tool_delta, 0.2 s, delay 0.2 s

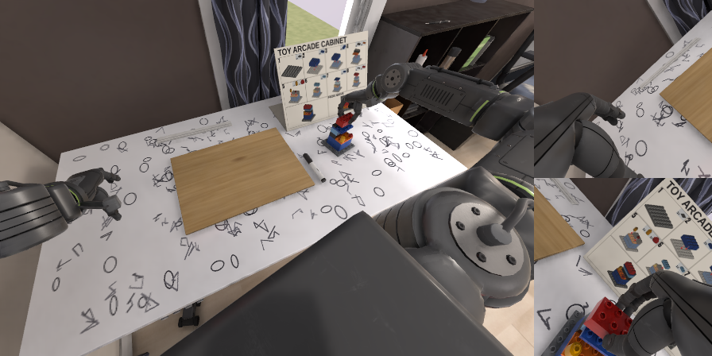R 274 436 563, -1 100 -1, -56 1 83, 26, tips 14 19 104, 20 57 106, 6 58 105, -9 36 47, -18 35 43. L -335 377 217, -7 99 16, 39 17 -90, 81, tips 12 8 104, 20 -86 105, 5 -87 105, -9 -34 55, -18 -33 50. Base. Head -33 55. Camera 1282, 0 82 58, 100 0 0

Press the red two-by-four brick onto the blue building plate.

R491498518500500500486t503529489i498483495m499486494r500500500l500500500 Lt500500500i500501500m500500500r500500500l500500500 B500500500
